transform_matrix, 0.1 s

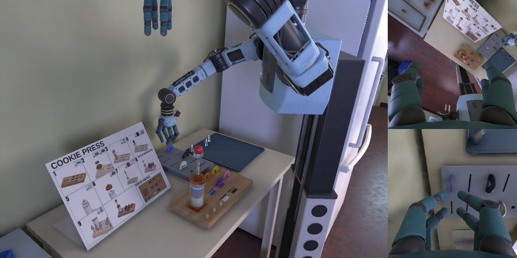R 485 -322 97, 0 0 -100, -81 58 0, 16, tips 18 -15 131, 19 17 131, -19 16 131, -19 -16 131. L 449 193 669, 0 0 -100, 0 -100 0, 112, tips 19 66 131, 19 -66 131, -19 -66 131, -19 66 131. Base. Camera 350 978 745, 1 -91 -41, -100 -2 2
right matrix: -0.585 -0.811 -0.001 0.485 -0.811 0.585 0.001 -0.322 0.000 0.001 -1.000 0.097; gripper: 0.016; thumb: 0.018 -0.015 0.131; index: 0.019 0.017 0.131; middle: -0.019 0.016 0.131; ring: -0.019 -0.016 0.131
left matrix: 1.000 0.001 -0.002 0.449 0.001 -1.000 0.000 0.193 -0.002 0.000 -1.000 0.669; gripper: 0.112; thumb: 0.019 0.066 0.131; index: 0.019 -0.066 0.131; middle: -0.019 -0.066 0.131; ring: -0.019 0.066 0.131
base: 0.000 0.000 0.000

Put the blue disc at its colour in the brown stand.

right matrix: -0.585 -0.811 0.000 0.485 -0.811 0.585 0.000 -0.323 0.000 0.000 -1.000 0.073; gripper: 0.011; thumb: 0.018 -0.012 0.130; index: 0.019 0.013 0.130; middle: -0.019 0.010 0.129; ring: -0.019 -0.011 0.129
left matrix: 1.000 0.001 -0.001 0.449 0.001 -1.000 -0.002 0.193 -0.001 0.002 -1.000 0.669
